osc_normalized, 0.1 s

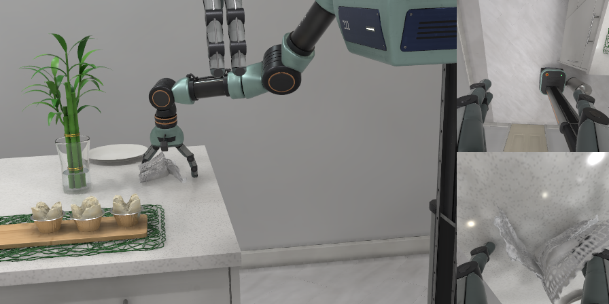R 473 -585 926, 1 -19 -98, 100 -7 2, 122, tips 0 -70 145, 12 69 146, -12 68 146. L 411 362 1340, 0 0 -100, 0 -100 0, 126, tips 0 75 145, 12 -74 147, -12 -74 147. Camera 485 1097 1415, -10 -96 -25, -99 12 -4

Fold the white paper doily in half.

[0.000, 0.002, 0.004, 0.004, 0.006, -0.001, -0.65, 0.000, -0.011, 0.001, 0.000, 0.000, 0.000, 0.000, 0.000, 0.000, 0.000, 0.000, 0.000, 0.000, 0.000, 0.000, -1.00, 0.000, 0.000, 0.000, 0.000, 0.000, 0.000, 0.000, 0.000, 0.000]
